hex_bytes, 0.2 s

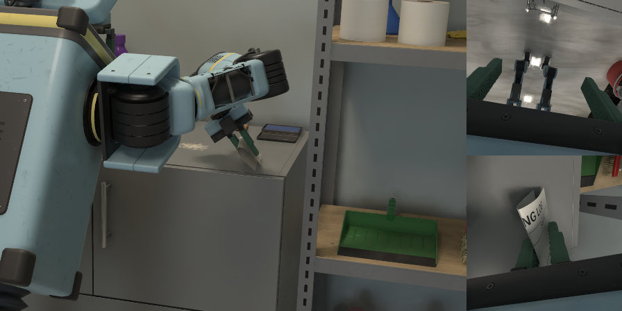R 64 502 1848, 59 81 -4, 81 -59 -4, 14. L -325 282 1744, 0 100 0, 97 0 -22, 110. Camera 1380, 1 27 96, 100 -4 0

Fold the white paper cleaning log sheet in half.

8008008007F4809806DFA800800800800800800000
